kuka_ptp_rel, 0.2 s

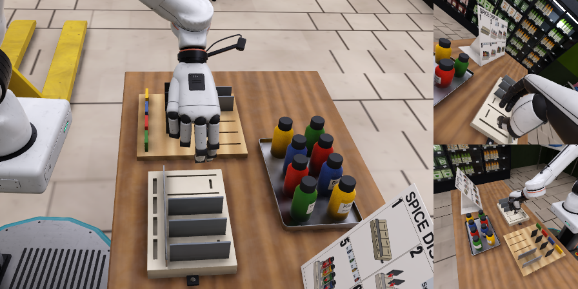R joints -10 12 116 -68 77 97, 550 -64 966, 0 -7 -100, 11 -99 7, 20, tips 21 46 176, 34 87 178, 9 87 178, -14 57 93, -30 55 85. Torso joints 505. Base. Camera 535 -839 1644, 5 76 -65, 100 -1 6

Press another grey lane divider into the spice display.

PTP_REL {A1 -4.58, A2 1.57, A3 -2.12, A4 0.55, A5 3.33, A6 1.05}
GRIP(19.8)
